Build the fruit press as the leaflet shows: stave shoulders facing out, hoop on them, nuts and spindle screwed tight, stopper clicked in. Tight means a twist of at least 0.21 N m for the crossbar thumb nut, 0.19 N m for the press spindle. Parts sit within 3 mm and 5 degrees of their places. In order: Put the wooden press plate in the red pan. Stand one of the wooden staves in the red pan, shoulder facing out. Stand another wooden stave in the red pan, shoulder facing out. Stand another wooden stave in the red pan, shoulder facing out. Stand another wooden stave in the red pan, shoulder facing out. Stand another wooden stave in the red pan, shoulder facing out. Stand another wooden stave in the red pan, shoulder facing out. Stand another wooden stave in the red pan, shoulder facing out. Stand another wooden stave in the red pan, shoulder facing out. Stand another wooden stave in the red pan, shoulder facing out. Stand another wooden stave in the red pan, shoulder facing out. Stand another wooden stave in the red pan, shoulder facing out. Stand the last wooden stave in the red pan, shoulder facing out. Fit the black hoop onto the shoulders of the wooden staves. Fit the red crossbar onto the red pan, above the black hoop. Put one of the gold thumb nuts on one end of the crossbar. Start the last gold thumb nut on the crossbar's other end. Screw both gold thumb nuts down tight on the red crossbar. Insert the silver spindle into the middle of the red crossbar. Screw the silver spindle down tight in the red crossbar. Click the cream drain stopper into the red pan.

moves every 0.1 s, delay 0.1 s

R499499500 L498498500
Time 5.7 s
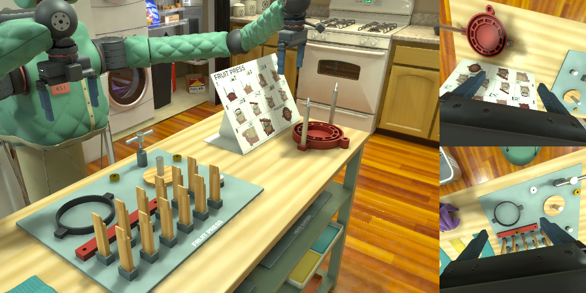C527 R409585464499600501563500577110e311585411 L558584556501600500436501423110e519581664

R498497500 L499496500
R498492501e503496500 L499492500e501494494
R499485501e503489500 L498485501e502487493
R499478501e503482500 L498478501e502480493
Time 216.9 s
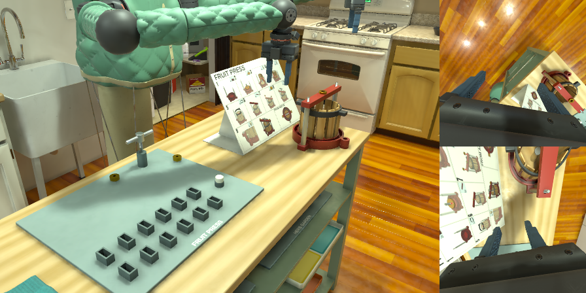C527 R543594550501600500589500455050e425543499 L637568652501600500484501401110e583542763

R438514473500493500500e445513483
R438513474501493501500e445513486
R438512473501492501500e443509489
R439513472500492501500
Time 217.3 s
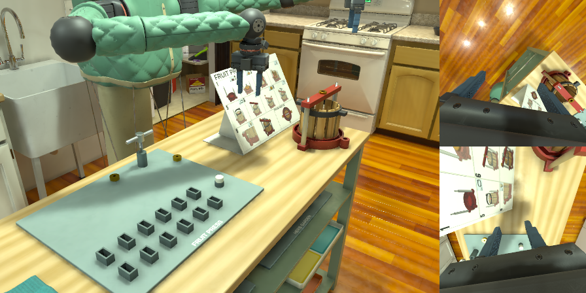C527 R517600539501600501594500465050e399546492 L637567652501600501484501401110e583542763

R441513473500493500500
R441512473500493500500
R441512474500493501500
R440512474500493501500e443507504
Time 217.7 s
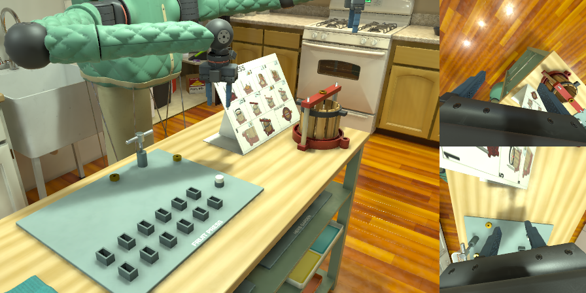C527 R493606528501600501597499475050e372550491 L637567652501600500484501401110e583543763

R439513473500492501500e440504507
R439513473500492500500
R441512475500493500500
R440512473500493500500
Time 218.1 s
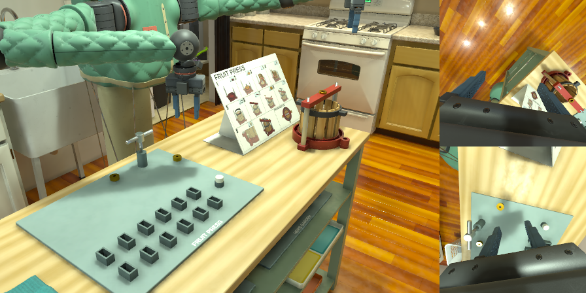C527 R469611516501600501599499486050e344552495 L637567652501600501484501401110e583543763

R439513472500493501500
R440513472500493501500
R441514474500493500500
R441516475500493500500
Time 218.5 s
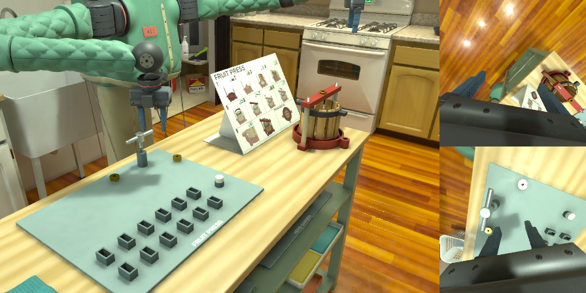C527 R444617504500600501600500496050e318554505 L637567652501600501484501401110e584543763

R443522477500493500500
R446529477500493500500
R459539482500495501500
R471548487500497501500
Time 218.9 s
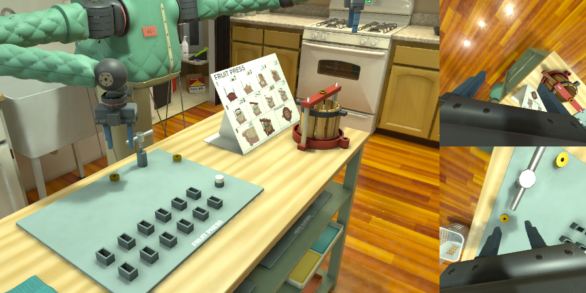C527 R422630495500600501600500505050e300555516 L637567652501600501484501401110e584543763

R487544495500498500500
R495533499
R500517501499500500500
hold
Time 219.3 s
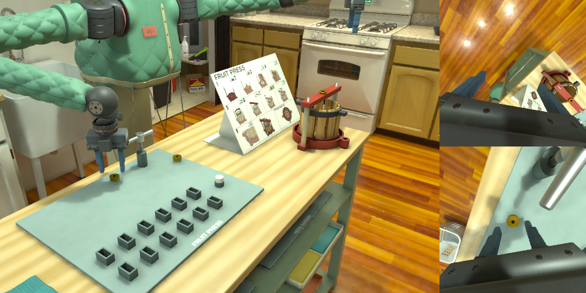C527 R419645493500600501600500507050e300556516 L637568651501600501484501401110e584543762

hold
hold
hold
hold
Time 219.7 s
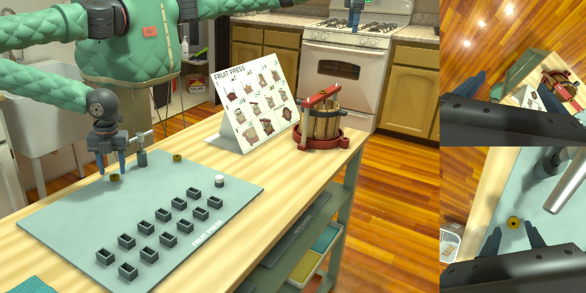C527 R419645493500600501600500507050e300556516 L637567652501600501484501401110e584543762

R501499501
R502499503
R502498503
hold
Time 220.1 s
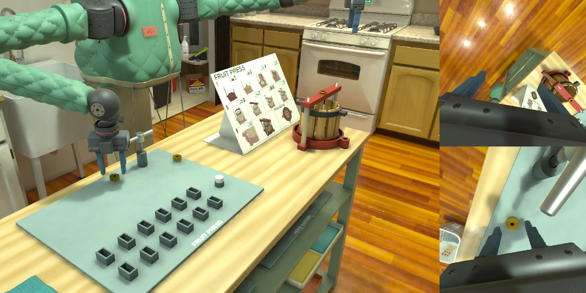C527 R420645493500600501600500507050e301556515 L637567652501600501484501401110e584543762

hold
hold
R499506502
R498513503
R499515503
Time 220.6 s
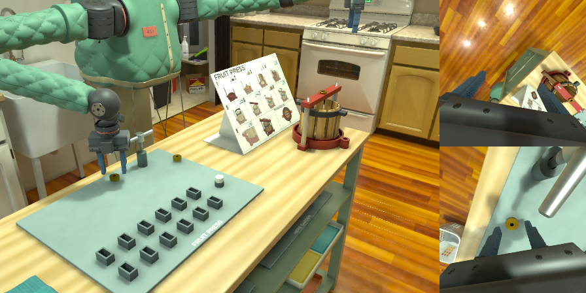C527 R420647494500600501600500507050e301556515 L637567652501600501484501401110e584543762

R499512502
hold
R499500501
hold
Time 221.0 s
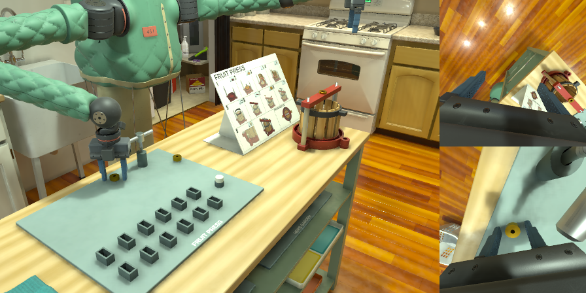C527 R420651494500600501600500507050e302557515 L637567652501600501484501401110e584543762

hold
R500499501
R500499501500500500460
R500499501500500500460
R499498501500500500460
